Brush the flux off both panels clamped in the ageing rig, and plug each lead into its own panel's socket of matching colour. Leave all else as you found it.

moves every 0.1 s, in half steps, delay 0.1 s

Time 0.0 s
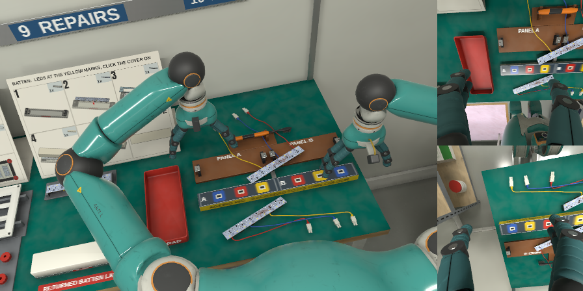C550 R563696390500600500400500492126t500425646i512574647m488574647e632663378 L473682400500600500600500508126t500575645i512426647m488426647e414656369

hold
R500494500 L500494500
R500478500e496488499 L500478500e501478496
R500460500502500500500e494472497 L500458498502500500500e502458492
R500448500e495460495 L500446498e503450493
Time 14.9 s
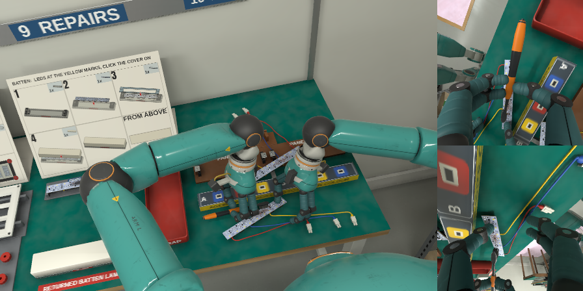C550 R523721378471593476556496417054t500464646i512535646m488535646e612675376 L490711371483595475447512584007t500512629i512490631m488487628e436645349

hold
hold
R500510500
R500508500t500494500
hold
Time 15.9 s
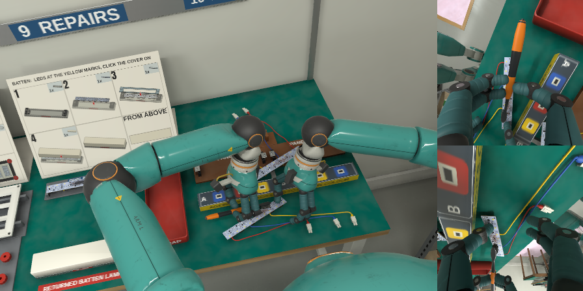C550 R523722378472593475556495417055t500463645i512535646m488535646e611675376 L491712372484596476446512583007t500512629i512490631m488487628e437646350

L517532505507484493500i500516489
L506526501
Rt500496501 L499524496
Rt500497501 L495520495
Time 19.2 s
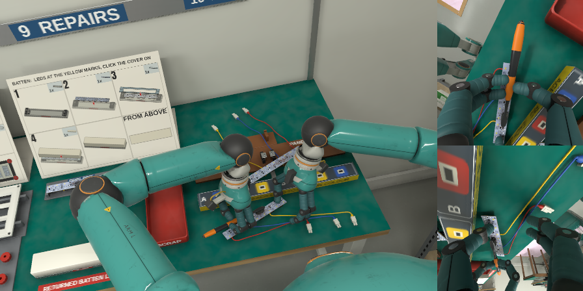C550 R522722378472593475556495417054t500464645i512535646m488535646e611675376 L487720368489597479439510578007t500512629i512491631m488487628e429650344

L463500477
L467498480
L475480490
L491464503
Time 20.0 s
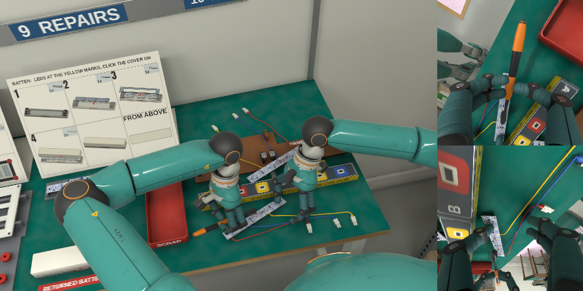C550 R522721378472593475556495417054t500464645i512535646m488535646e611675376 L485715367489597479439510578007t500512629i512491631m488487628e427647342

L544512524
L513522504
L499526496
Rt500498501 L493524495
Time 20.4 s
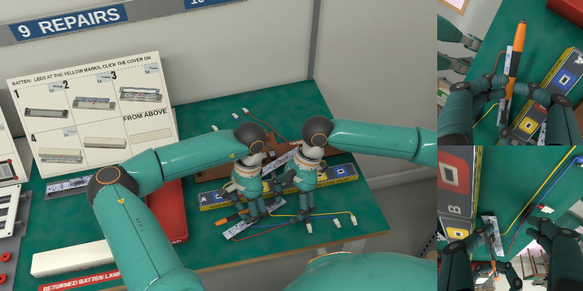C550 R522721378472593475556495417054t500464645i512535646m488535646e611675376 L495718373489597479439510578007t500512629i512491631m488487628e437650349

L482514489
L469506480
L463502477
L463502477
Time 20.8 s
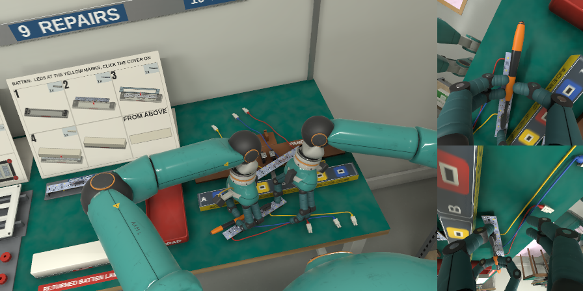C550 R522721378472593475556495417054t500464645i512535646m488535646e611675376 L491721370489597479439510578007t500512629i512491631m488487628e433651347

L463502477
L463502479t500490497e470486474
L463500479
L465496480
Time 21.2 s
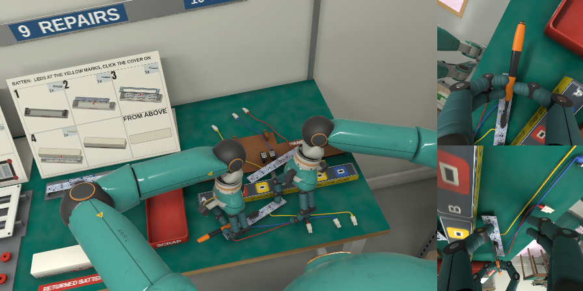C550 R522721378472593475556495417054t500464646i512535646m488535646e611675376 L483721365489597479439510578007t500513629i512491631m488487628e425649341

L478480488
L496462501
Rt500497501 L528472525
L559494543
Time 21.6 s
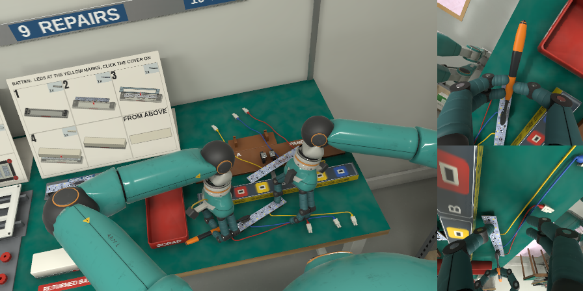C550 R522721378472593475556495417054t500464646i512535646m488535646e611674376 L478716362489597479439510578007t500513630i512491631m488487629e422646337

R502508500 L574504552
L569506549
L544512528
L515520507
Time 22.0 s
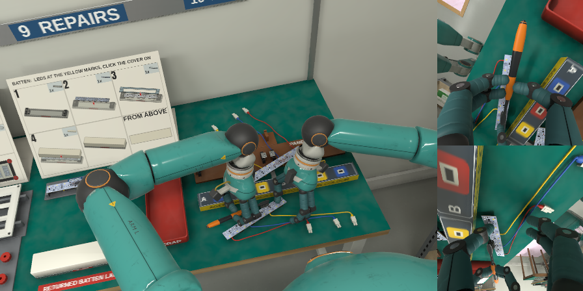C550 R522721378472593475556495417054t500464646i512535646m488535646e611674376 L492716372489597479439510578007t500513630i512491631m488487629e435648348

L499526496
L493524493
L482514487
L469506482
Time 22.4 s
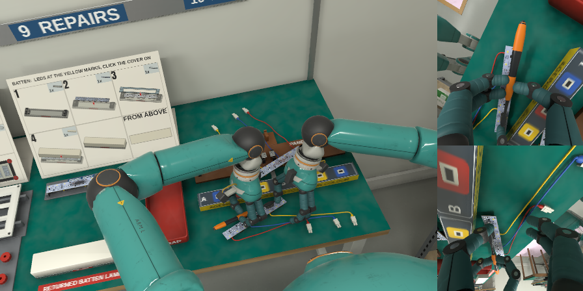C550 R522721378472593475556495417054t500464646i512535646m488535646e611674376 L494721372489597479439510578007t500513630i512491631m488487628e436651349

Rt500498500 L463502479
L463500477
L465500478
L465502478
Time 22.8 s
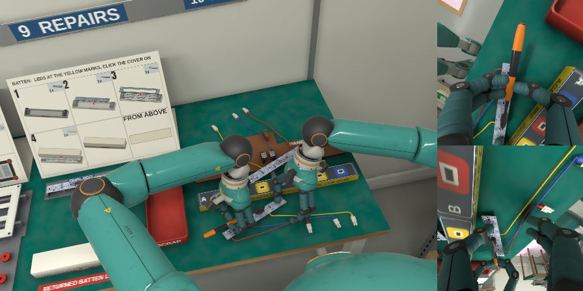C550 R522721378472593475556495417054t500464645i512535646m488535646e611674376 L487721368489597479439510578007t500513630i512491631m488487628e429650344

L464502475
L465498478
L475478490
L493460503e496472499
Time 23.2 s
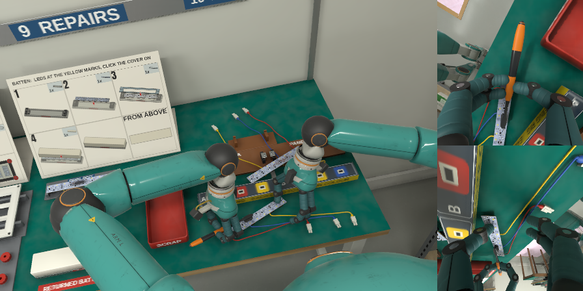C550 R522721378472593475556495417054t500464645i512535646m488535646e611674376 L479721363489597480439510578007t500513630i512491631m488487628e422649337

L531470522e526484527
L562492538e554504550
L577502548
L573506546
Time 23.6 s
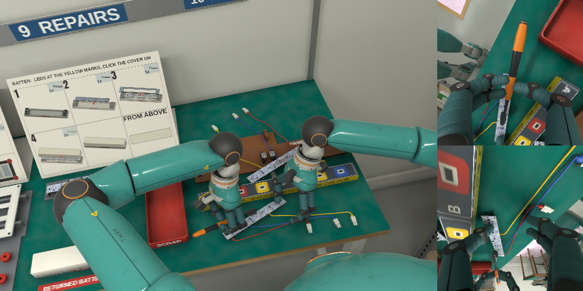C550 R522721378472593475556495417055t500464645i512535646m488535646e611674376 L485715367489597479439510578007t500513630i512491631m488487629e427646342

L544512526
L515520507
L499526496
L493526495
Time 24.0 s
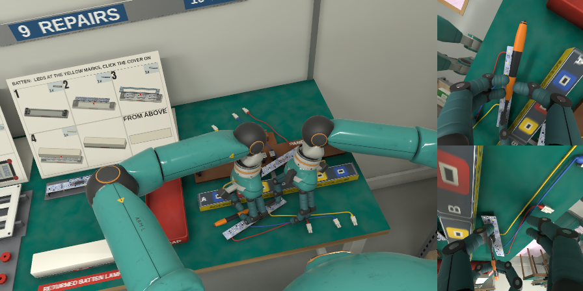C550 R522721378472593475556495417055t500464645i512535646m488535646e611674376 L495718373489597479439510578007t500513630i512491631m488487629e437649349

L482516489
Rt500499501 L469508480
L463504477
L463502477
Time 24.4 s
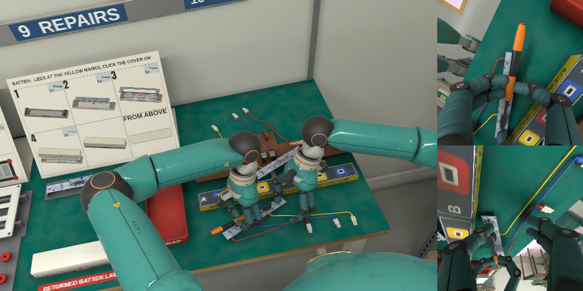C550 R522721378472593475556495417055t500464645i512535646m488535646e611674376 L491721370489597479439510578007t500513630i512491631m488487628e433651347

L463500477
L463500477
Rt500498501 L463502477t500489495i500517486m500506498
L465498480
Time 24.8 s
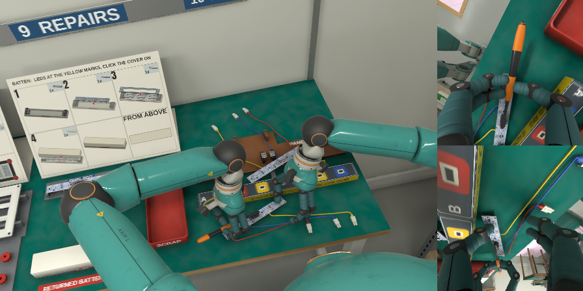C550 R522721378472593475556495417054t500464646i512535646m488535646e611674376 L483721365489597479439510578007t500513630i512491631m488487628e426649341

L475476490
L493458503
L528470525
L559494543
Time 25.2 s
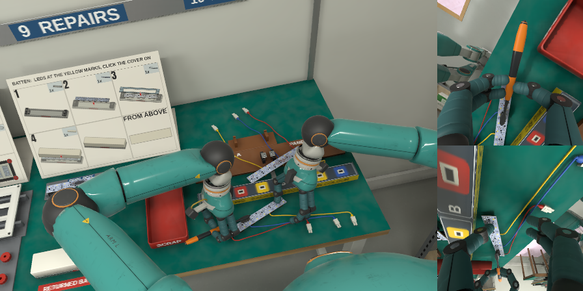C550 R522721378472593475556495417054t500464646i512535646m488535646e611674376 L478716362489597479439510578007t500513630i512491630m488487629e421646337

L576504552e568510561
Rt500498500 L573506548e568506553
L544512526
L515520509
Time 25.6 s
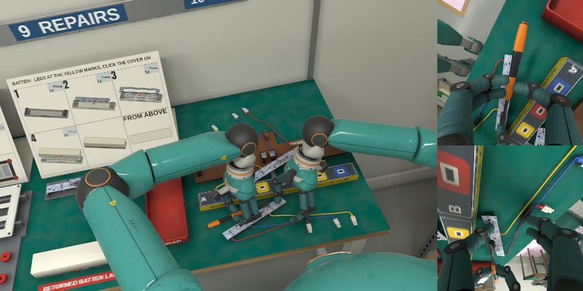C550 R522721378472593475556495417054t500464646i512535646m488535646e611675376 L493716372489597479439510578007t500513630i512491630m488487629e435648348

L498528498
L493526493
L482516487
L469508480
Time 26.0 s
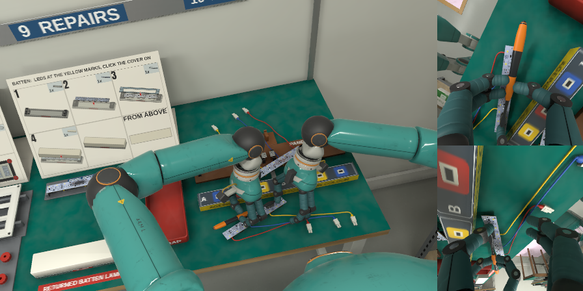C550 R522721378472593475556495417054t500464645i512535646m488535646e611674376 L494721372489597479439510578007t500513630i512491630m488487629e436650349

L464504475
L463502477
L463500479
L463500479
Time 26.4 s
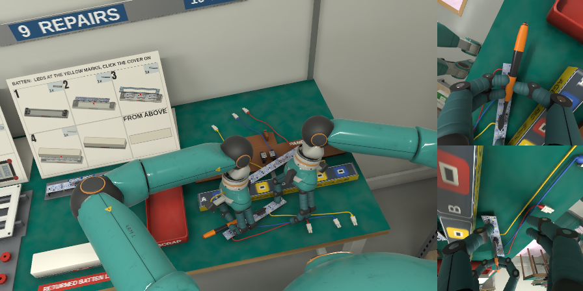C550 R522721378472593475556495417054t500464645i512535646m488535646e611674376 L487722368489597479439510578006t500513630i512491630m488487628e429650344

L463502477
L467502478
L480500486
hold
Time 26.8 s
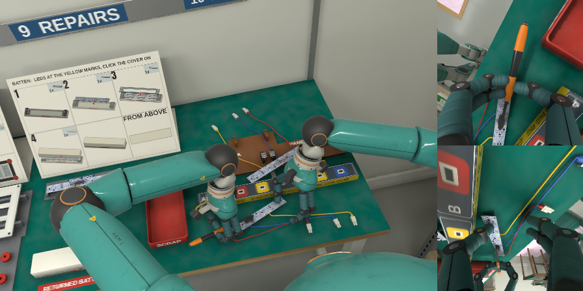C550 R522721378472593475556495417054t500464645i512535646m488535646e611674376 L479722363489597479439510578006t500513630i512491630m488487628e422648338

hold
Li500516488m500506497
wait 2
L500502500
L500504500
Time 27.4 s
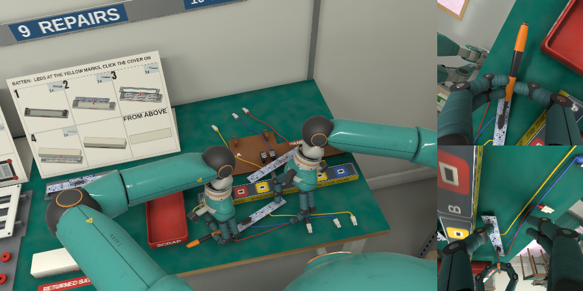C550 R522721378472593475556495417054t500464645i512535646m488535646e611674376 L478722362489597479439510578006t500513630i512491630m488487628e422648337

hold
hold
hold
L497476504
L499452508
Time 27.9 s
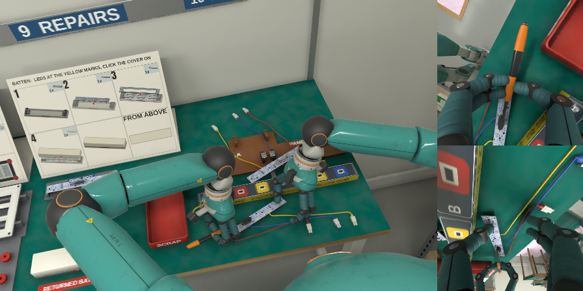C550 R522721378472593475556495417054t500464645i512535646m488535646e611674376 L478722362489597479439510578006t500513630i512491630m488487628e422648337

L514460515
L529478519
L531480522
L523474520
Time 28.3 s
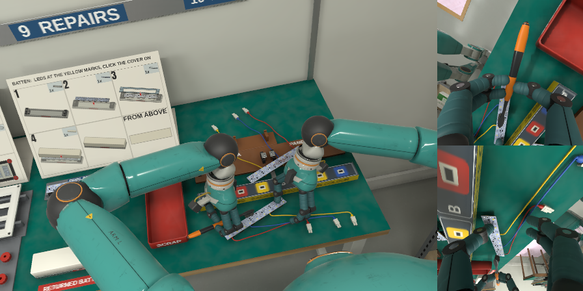C550 R522721378472593475556495417054t500464645i512535646m488535646e611674376 L481714365489597479439510578006t500513630i512491630m488487629e424645339

L510484510
L504496503
L500500500t500489494i500515489
hold
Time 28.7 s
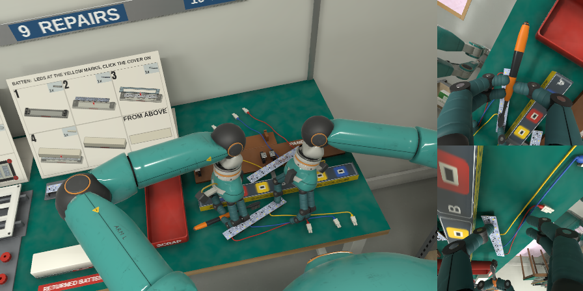C550 R522721378472593475556495417054t500464645i512535646m488535646e611674376 L484711367489597479439510578006t500513630i512491630m488487629e427644342

hold
Rt500499501
R502498500 L504496511502498502500
R502482500 L514490525503498505500
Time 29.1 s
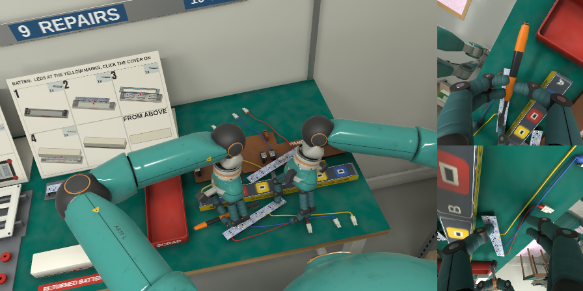C550 R522721378472593475556495417055t500464646i512535646m488535646e611674376 L484710367489597479438510578006t500513630i512491630m488487629e427644342

R507462516 L523482541505498507500
R517446540t500501500 L529476554508498510500
R527446564496498497500t500501499 L533476563510498512500
R533454575494496497500 L537482567510498512500
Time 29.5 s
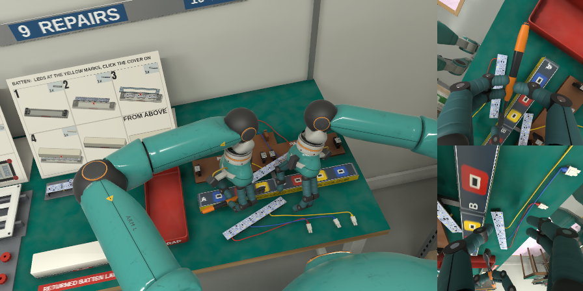C550 R525712384473593474556494417055t500463646i512535646m488535646e612670377 L489706377483597484437502577006t500513630i512491630m488487629e434642348

R536466584496496497500 L536488569510498514500
R539480588496498497500 L538496572512498514500
R539496590496498497500 L538502572512498512500
R539510590498496498500 L534508569512498512500i500515490m500507496
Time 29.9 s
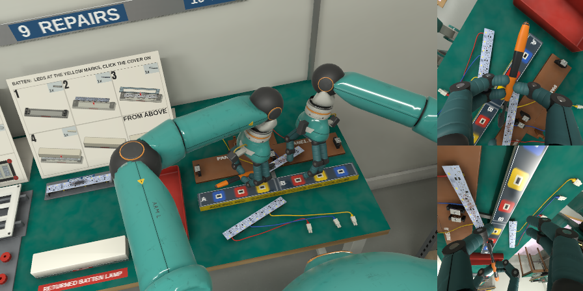C550 R534706403475592470558489419054t500464645i512535646m488535646e610663380 L498704393474596490436490576006t500513630i512491630m488487629e449640356

R535516577498496498500 L528510558510498510500
R527516556 L523508543507498507500
R514510533 L515506527505498505500
R506506513 L506504511504500503500
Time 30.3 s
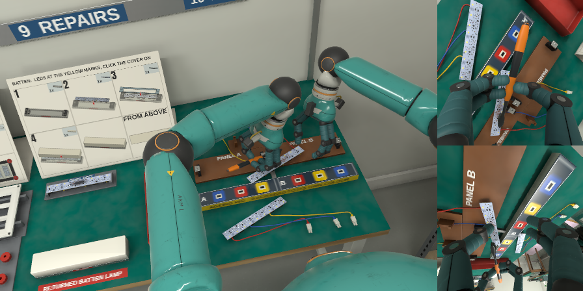C550 R540709418477592468559487420054t500464645i512535646m488535646e604660381 L503705405467594495435481574006t500513630i512491630m488487629e464641361

hold
L500500498
hold
R500500500
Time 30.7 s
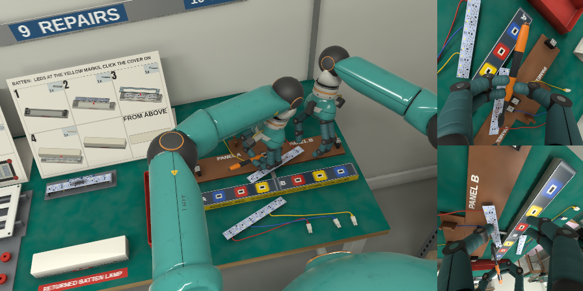C550 R541709419477592469559488420054t500464645i512535646m488535646e603660381 L504706406466594496436480574006t500513630i512491630m488487629e466641361

R500502500
R498512502 L505504505i500514491m500507495
R498524502 L513508508
R498532502498498500500 L520512512
R498534500 L522514516
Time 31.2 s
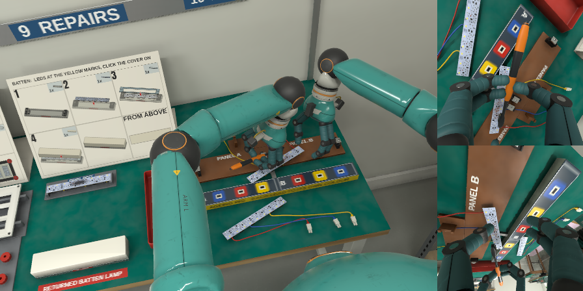C550 R541712419477592469559488420054t500464645i512535646m488535646e603661381 L505706406466594496436480574006t500513630i512491630m488487629e467642362

R498530500 L518512513502500502500
R500522502 L513508508
R500514500 L507504505
R498510500
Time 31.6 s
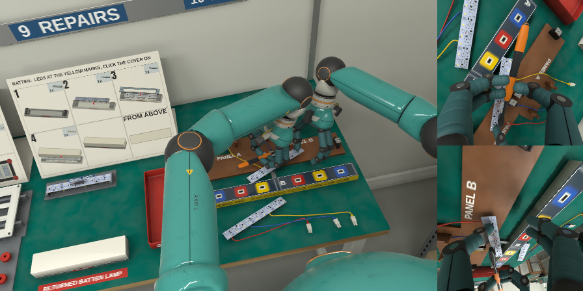C550 R540718419477592467560487421054t500464645i512535646m488535646e601664380 L509709409465594497436479574006t500513630i512491630m488487629e474643362

R500510500
hold
Rt500498501
hold
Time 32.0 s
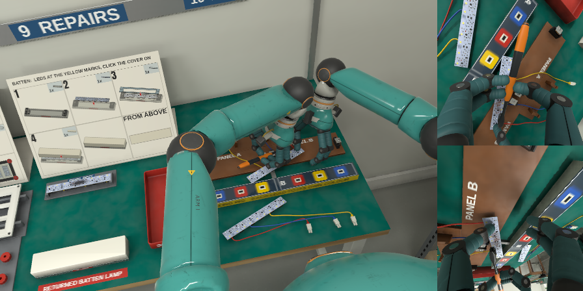C550 R540718420477592468560488421053t500465645i512535646m488535646e601664380 L509709409465594497436479574006t500513630i512491630m488487629e474644362

Rt500497501 L502502500
L514514502503502505500
Rt500496501 L526528505507502507500
Rt500496502 L522530504505502505500
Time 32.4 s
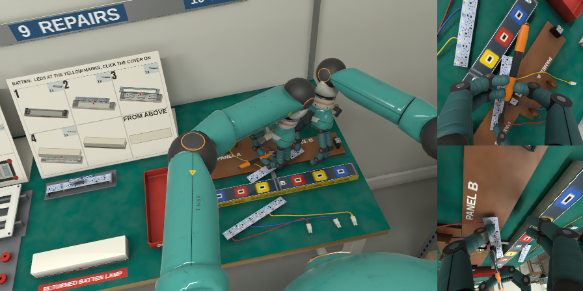C550 R540718420477592469560488421053t500466645i512535646m488535646e601664380 L510710410464593498436477574006t500513630i512491630m488487629e476644362

Rt500495502 L508526503
L496520501t500489493i500513492
L492516499
Rt500495501 L483510491
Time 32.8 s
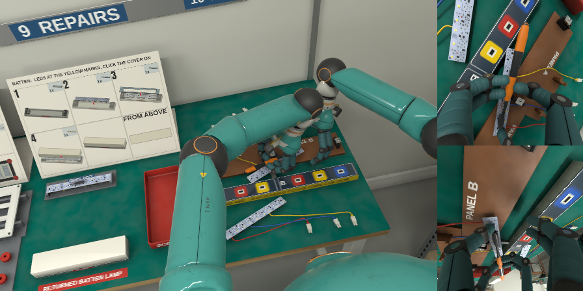C550 R540718420476592469560488421053t500465646i512535646m488535646e601664380 L513716410462592500438474574006t500513630i512491630m488487628e479647362

L473504483
Rt500494501 L467500482
L467500482
L469500480
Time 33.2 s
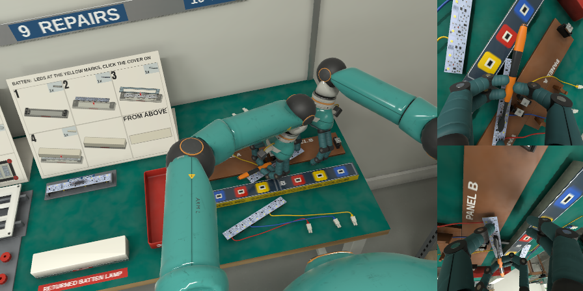C550 R540718420476592469560488421053t500465646i512535646m488535646e601664380 L508717407462593501438474574006t500512629i512491630m488487628e472647362

Rt500494500 L469498480
L467500480
Rt500493500 L467500480e467488494
L469500480
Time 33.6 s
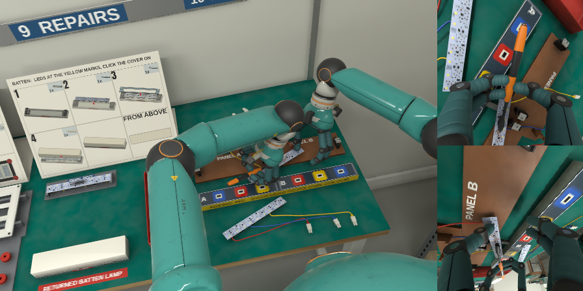C550 R540718419476592469560488421054t500464645i512535646m488535646e601664380 L500717402462593501438474574006t500512629i512491630m488487628e463646360

L473494483
L482480489
Rt500494501 L496466497
L522476514
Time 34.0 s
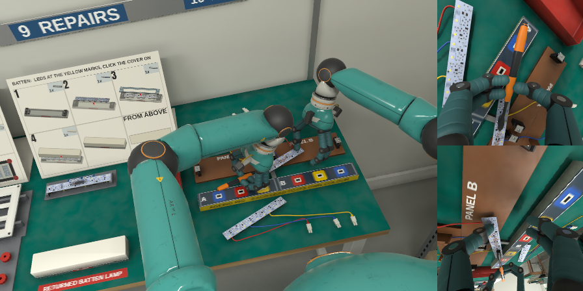C550 R540718419476592469560488421054t500464645i512535646m488535646e601664380 L495715398462593501438474574006t500512629i512491630m488487628e456643359

L546494528
L556502536500500502500
L556504538
L555504536
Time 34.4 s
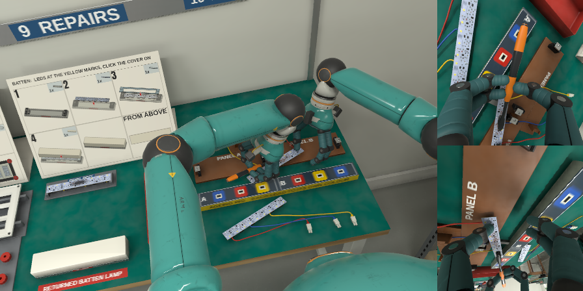C550 R540718419477592469560488421055t500464645i512535646m488535646e601664380 L503712403462592500438474574006t500512629i512491630m488487628e465643361

Rt500494502 L551506533
L533514522
L508522510
L496524501
